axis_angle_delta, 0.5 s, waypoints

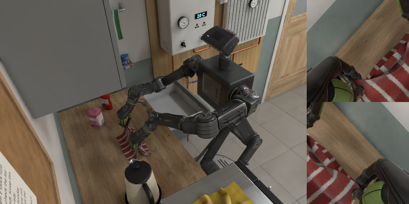R 578 -185 993, 7 0 -100, 97 24 7, 0, tips 15 44 122, 18 59 125, 4 56 124, -13 53 122, -27 55 110. L 584 9 994, 8 1 -100, -97 24 -8, 0, tips 17 -46 121, 22 -59 125, 4 -55 124, -12 -53 122, -28 -55 109. Base. Camera 802 875 2002, -29 -73 -62, -90 43 -9

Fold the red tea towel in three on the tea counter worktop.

right position: 3.2 0.0 4.5; rotation: -0.02 -1.00 -0.01 8.7; thumb: 0.4 2.5 -1.3; index: 0.2 -2.0 -0.8; middle: 0.0 -0.7 -0.3; ring: 0.0 0.0 0.0; little: 0.0 0.0 0.0
left position: 3.3 0.1 4.6; rotation: 0.00 -1.00 0.00 8.6; thumb: 0.2 -2.6 -1.4; index: -0.2 2.0 -0.8; middle: 0.1 0.6 -0.3; ring: 0.0 0.0 0.0; little: 0.0 0.1 0.0
base: 0.0 0.0 0.0
